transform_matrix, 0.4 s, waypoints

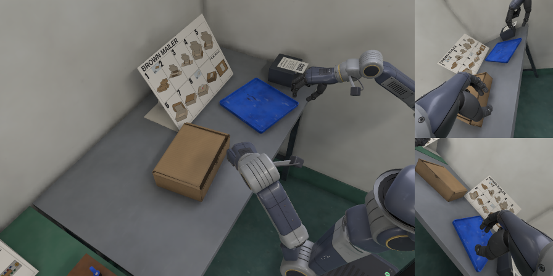R 492 -196 152, 35 11 -93, 81 46 36, 37, tips 15 21 125, 24 73 125, 6 73 125, -10 41 66, -21 39 60. L 448 188 166, 14 -11 -98, -78 61 -18, 30, tips 15 -25 124, 23 -70 126, 6 -69 125, -10 -40 66, -21 -39 59. Base. Camera 137 635 922, 47 -46 -75, -74 -67 -6
right matrix: -0.464 0.814 0.348 0.492 0.883 0.457 0.109 -0.196 -0.071 0.358 -0.931 0.152; gripper: 0.037; thumb: 0.015 0.021 0.125; index: 0.024 0.073 0.125; middle: 0.006 0.073 0.125; ring: -0.010 0.041 0.066; little: -0.021 0.039 0.060
left matrix: -0.617 -0.775 0.137 0.448 -0.787 0.607 -0.110 0.188 0.002 -0.175 -0.985 0.166; gripper: 0.030; thumb: 0.015 -0.025 0.124; index: 0.023 -0.070 0.126; middle: 0.006 -0.069 0.125; ring: -0.010 -0.040 0.066; little: -0.021 -0.039 0.059
base: 0.000 0.000 0.000

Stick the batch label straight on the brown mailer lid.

right matrix: -0.328 0.784 0.528 0.511 0.939 0.329 0.095 -0.294 -0.100 0.527 -0.844 0.142; gripper: 0.016; thumb: 0.015 0.032 0.123; index: 0.023 0.067 0.125; middle: 0.006 0.066 0.124; little: -0.021 0.039 0.059
left index: 0.023 -0.070 0.125
